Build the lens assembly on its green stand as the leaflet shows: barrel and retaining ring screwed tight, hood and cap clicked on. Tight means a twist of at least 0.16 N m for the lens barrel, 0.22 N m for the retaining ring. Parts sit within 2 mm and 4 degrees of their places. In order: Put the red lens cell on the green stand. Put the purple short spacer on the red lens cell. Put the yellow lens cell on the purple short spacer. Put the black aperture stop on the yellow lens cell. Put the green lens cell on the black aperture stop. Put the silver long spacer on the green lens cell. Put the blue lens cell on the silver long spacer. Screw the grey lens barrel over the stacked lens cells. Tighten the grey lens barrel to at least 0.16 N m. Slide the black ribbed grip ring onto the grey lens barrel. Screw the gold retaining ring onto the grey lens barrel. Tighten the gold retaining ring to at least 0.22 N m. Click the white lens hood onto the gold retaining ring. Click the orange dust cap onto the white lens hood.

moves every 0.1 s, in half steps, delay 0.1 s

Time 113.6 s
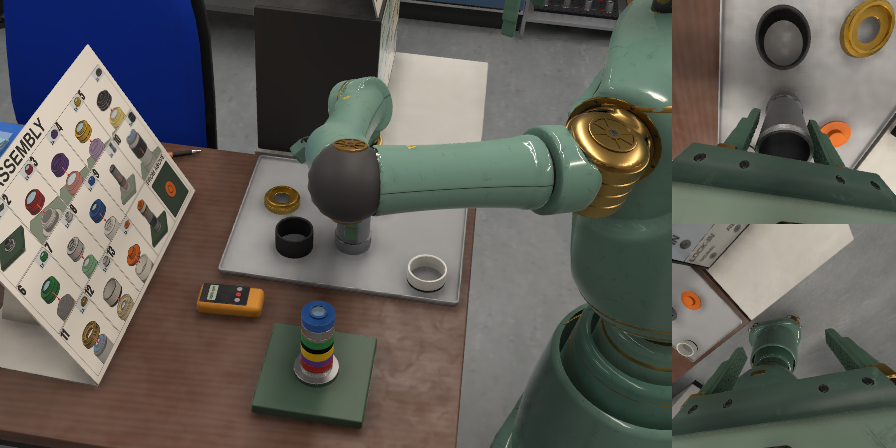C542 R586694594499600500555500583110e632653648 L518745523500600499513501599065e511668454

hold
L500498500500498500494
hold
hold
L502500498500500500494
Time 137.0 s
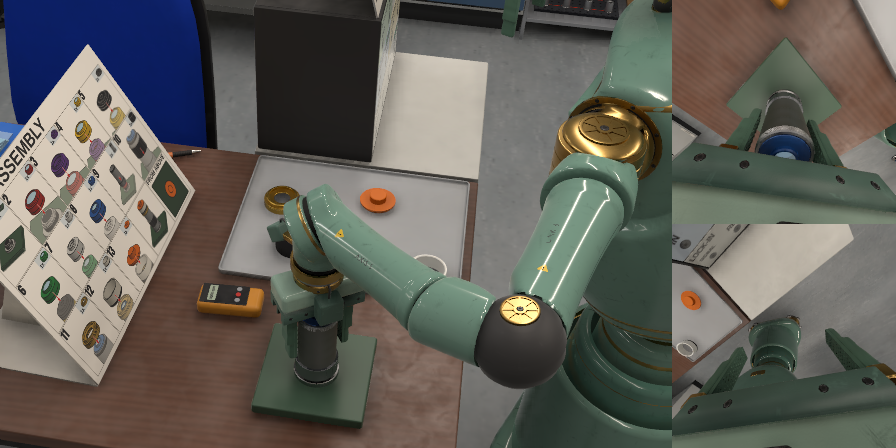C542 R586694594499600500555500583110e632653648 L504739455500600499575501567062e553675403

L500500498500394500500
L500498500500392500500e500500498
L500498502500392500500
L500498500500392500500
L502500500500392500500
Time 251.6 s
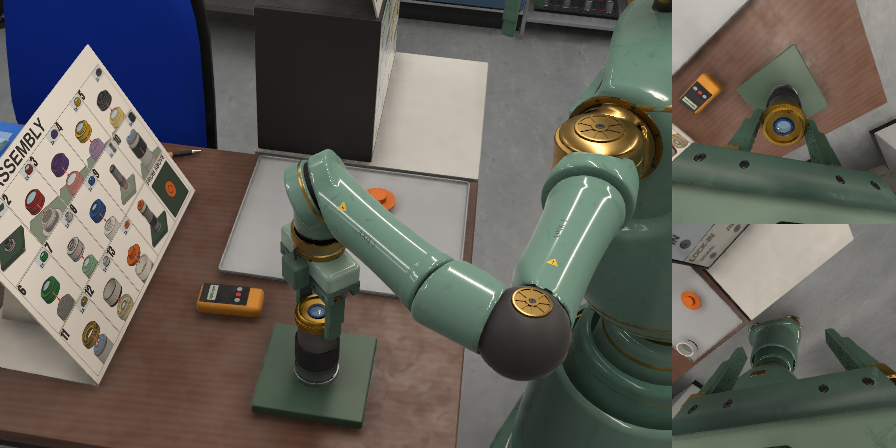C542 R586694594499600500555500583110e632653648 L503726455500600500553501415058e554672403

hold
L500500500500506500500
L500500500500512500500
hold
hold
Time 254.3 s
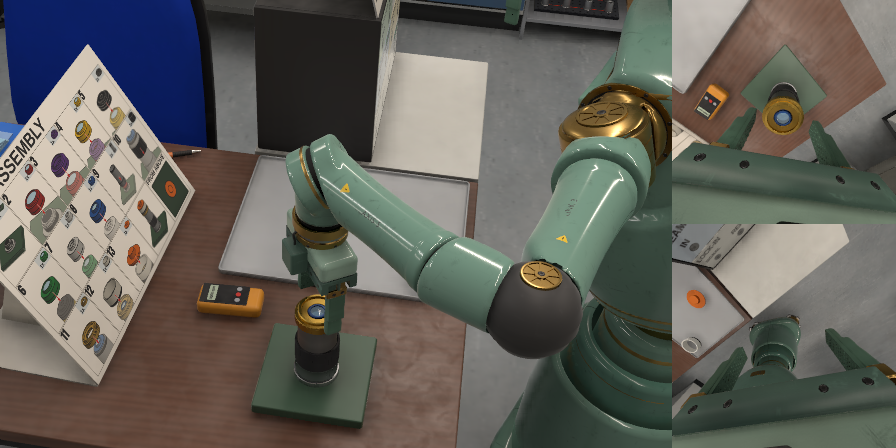C542 R587685594498600501555500583110e636641645 L504717455499600501541502409074e554657403

R498448502e515444487 L500448500e500442500
R500456500e513450488 L500456500e498446502
R500466500e510458490 L500464500e498450502
R498476502498500500500e508464493 L500476500e496456501
L500490500500500498500e498470502
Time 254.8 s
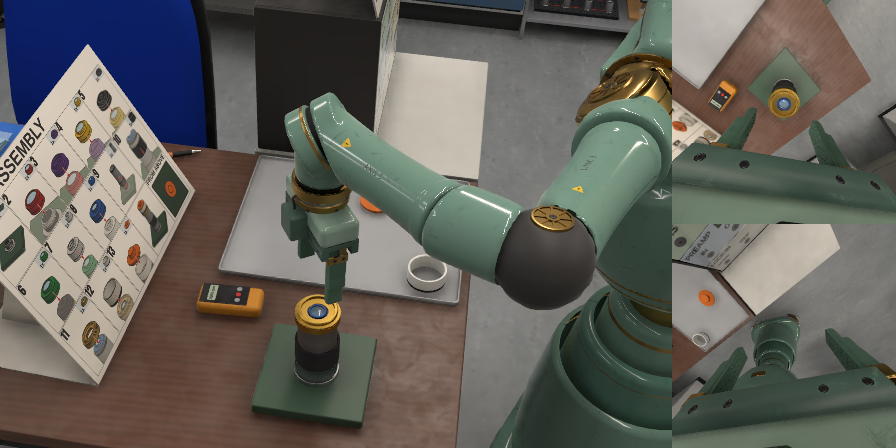C542 R586673594499600501555500583110e639628642 L503705455499600501541501409074e554643403

R500500500500500500500 L500498500e495488505
L500500502500500500500
hold
hold
L505500503
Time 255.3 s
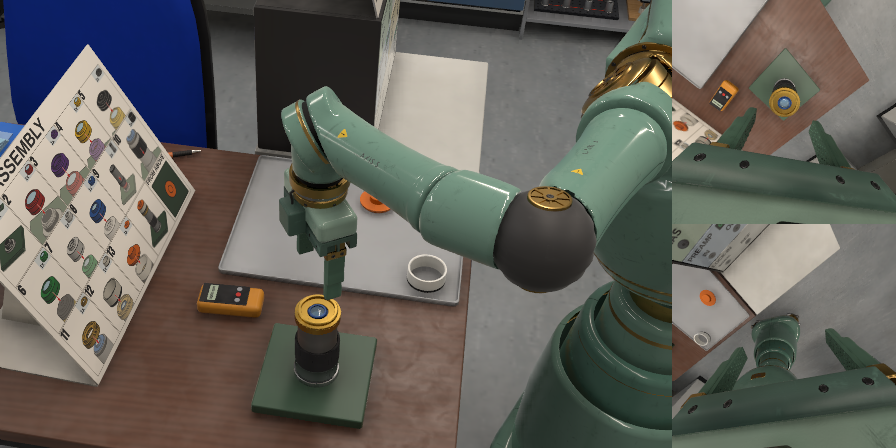C542 R586673594499600500555501583110e639628642 L503705455500600501541501409074e553641403

L510504510
L520506523500494500500
L528508533500486500500
L534510542500476500500
L537512547500470500500
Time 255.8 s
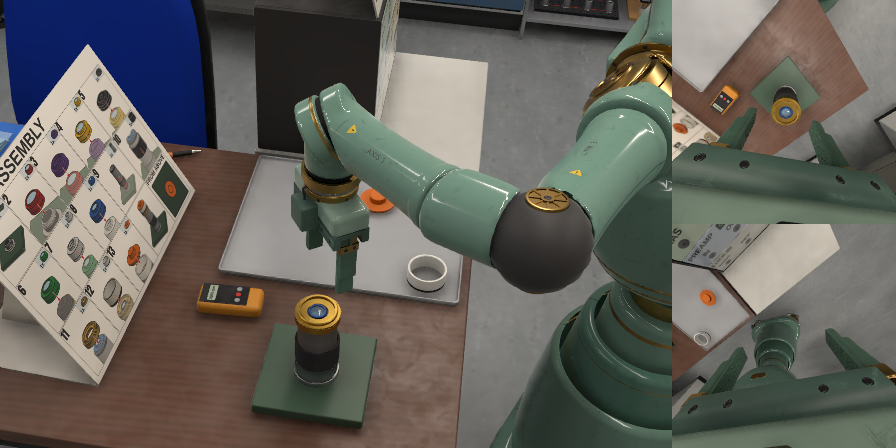C542 R586673594499600500555501583110e639628642 L508707461499600501548501412074e552643404

L538514549500466500500
L540516550500466500500
L542516550500466500500
L542514550500466500500
L540514550500464498500
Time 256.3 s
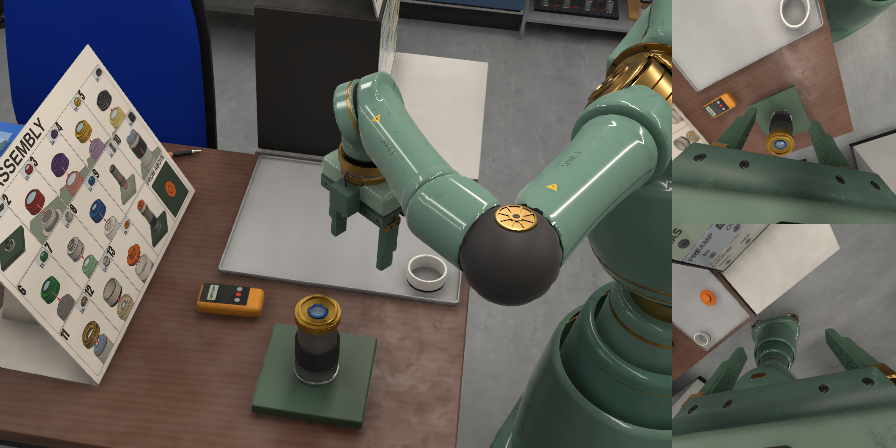C542 R586673594499600500555500583110e639628642 L519711474499600500573501432074e545653408

L538518549500464498500
L538524549500466500500
L539528547500466500500
L539530545500464500500
L538532543502464500500
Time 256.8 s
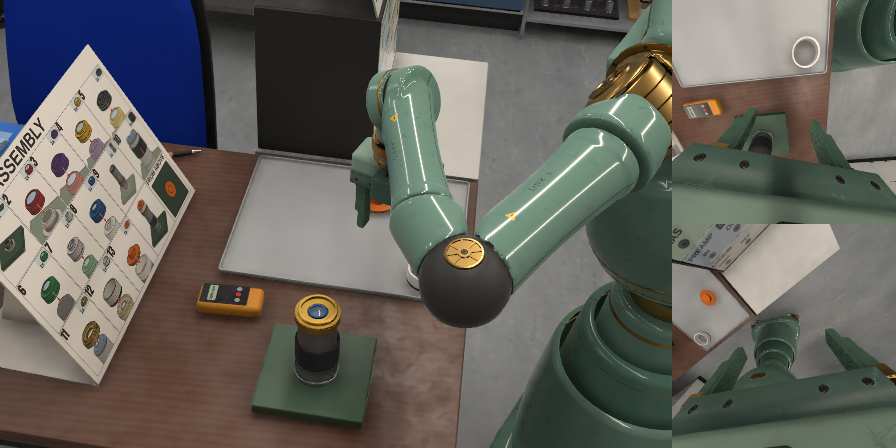C542 R586673594499600500555500583110e639628642 L530717487499600500591501459074e538670417

L537536539502466500500
L535538534500466500500
L533540534500468500500
L534542532500474500500
L532546530500484498500
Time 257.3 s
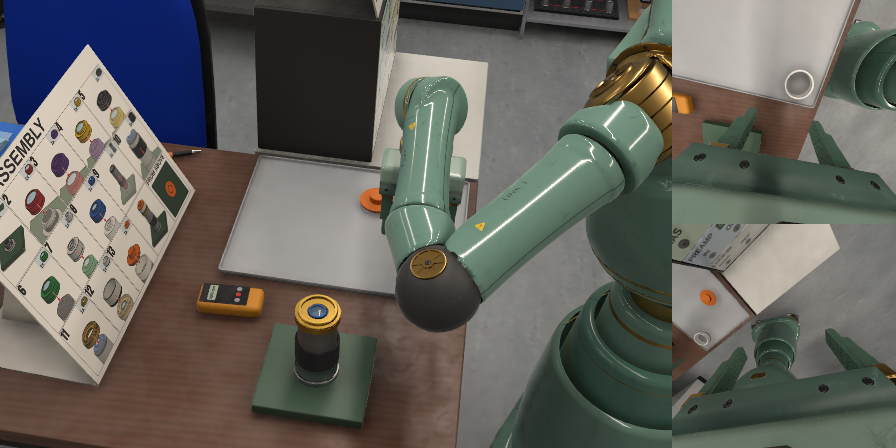C542 R586673594499600500555500583110e639628642 L539728497499600500599501490074e535682427

L527548524
L521548517
L514542511
L509532506
L504520501
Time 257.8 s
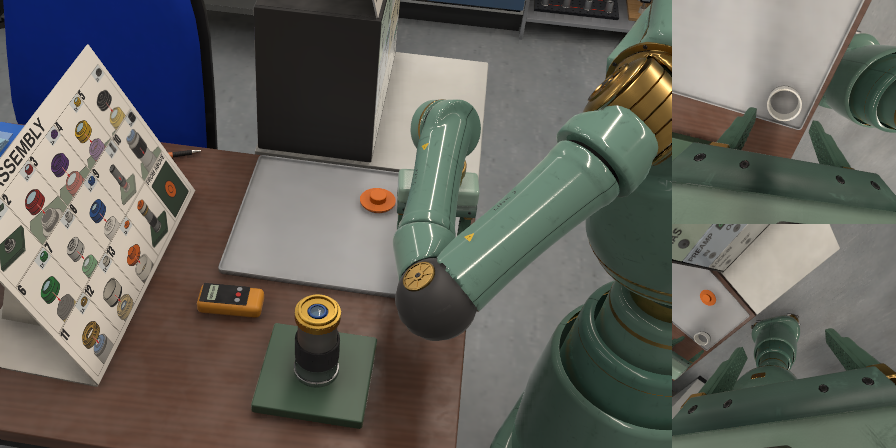C542 R586673594499600500555501583110e639628642 L545741503500600500600500495074e537692431

hold
L500500500
hold
hold
L500508502500500502496
L500518502
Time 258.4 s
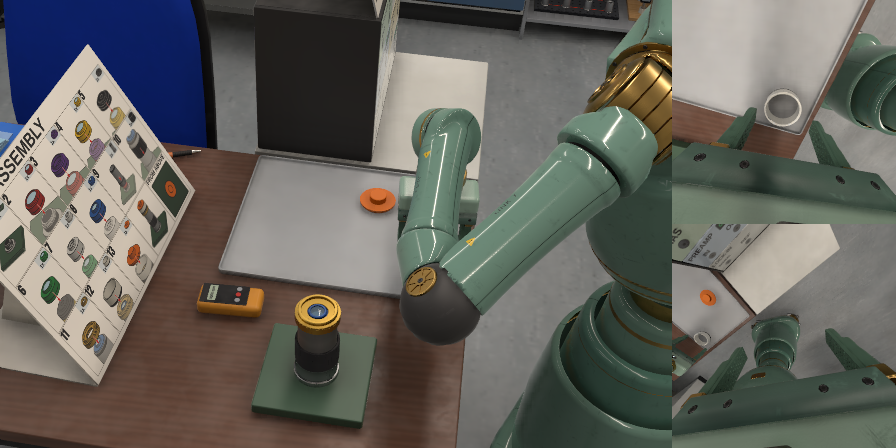C542 R586673594499600500555501583110e639628642 L545743503499600500600501495073e538693431

L500530502
L498538502
L500536500
L500528500
L500518502
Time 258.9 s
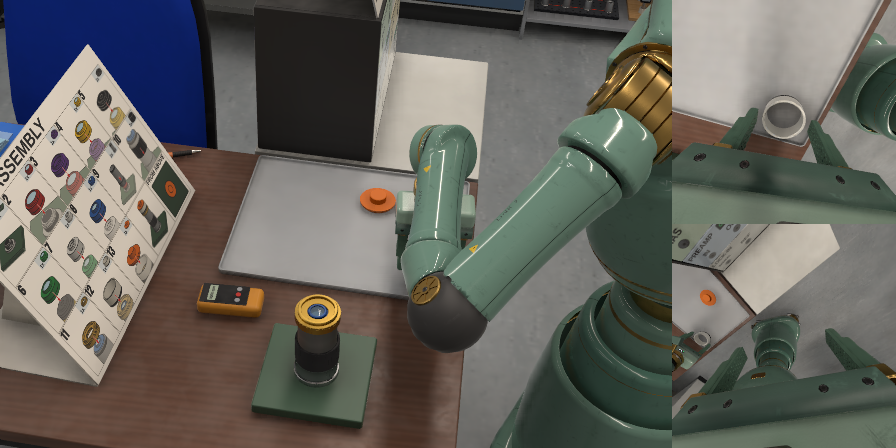C542 R586673594499600500555501583110e639628642 L545751503499600500600501494070e541697432

L500510502
hold
hold
hold
L502500500500500500492
hold
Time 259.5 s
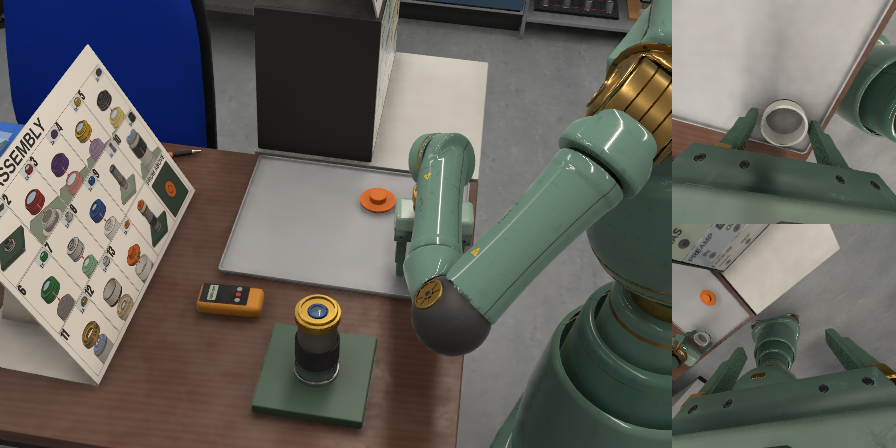C542 R586673594499600500555501583110e639628642 L545753504499600500600501494070e542698432

hold
L500498498500500500492
hold
L500500500500500500492
hold
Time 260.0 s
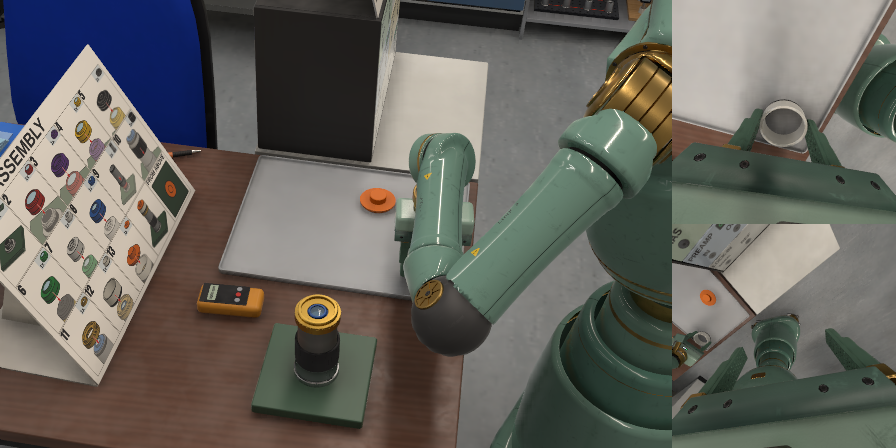C542 R586673594499600500555501583110e639628642 L545754504499600500600501494059e542698432

hold
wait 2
L500490498
L500478498
L498460498
L497444495500498500500
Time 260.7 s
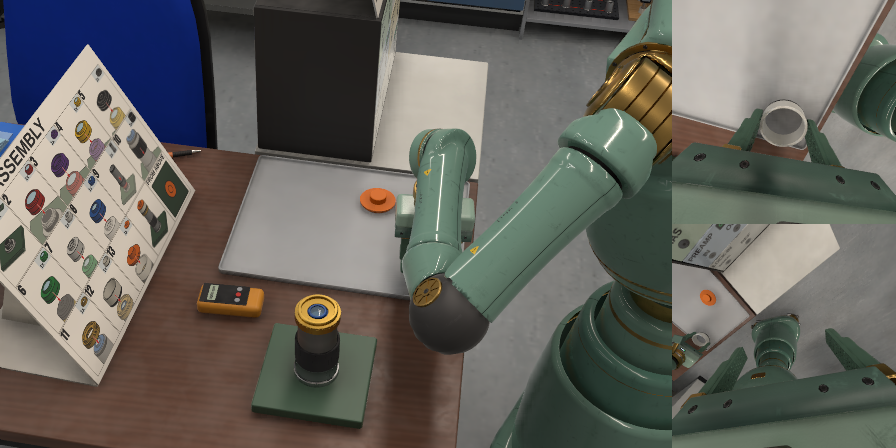C542 R586673594499600500555501583110e639628642 L545747503499600500600501495059e540695432

L490432490
L483426484500498500500
L473428474
L465434462498496498500e496442462
L459438454
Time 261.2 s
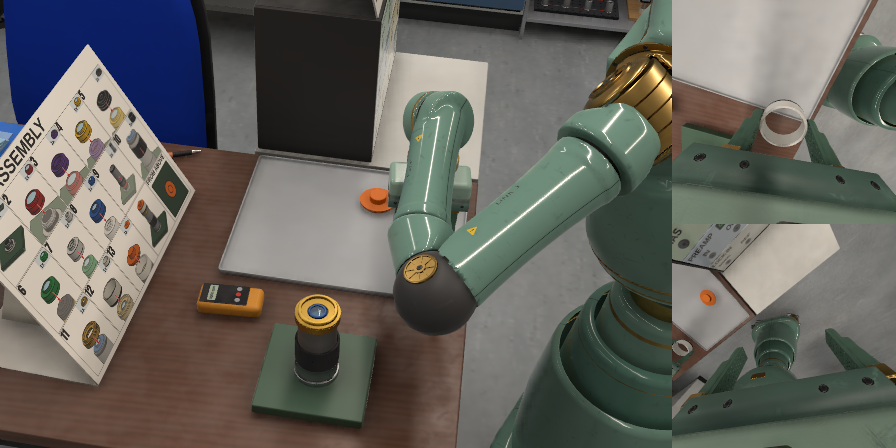C542 R586673594499600500555501583110e639628642 L539730497499600500600501497059e536681426

L457442452500498500500
L457444452500498500500
L455446451500496500500
L454450447
L453454443
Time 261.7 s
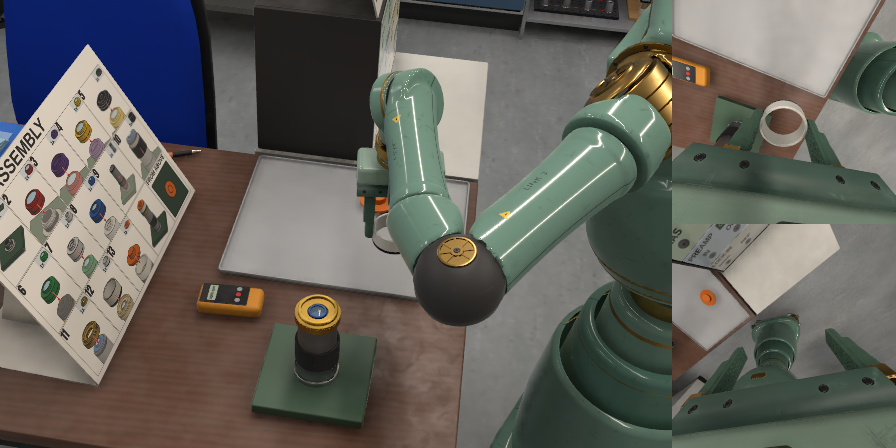C542 R586673594499600500555501583110e639628642 L525714482500600500600500500059e540663413

L452464440498498502500
L452474438498496502500
L453486436500496500500
L451494434
L449498434500498502500
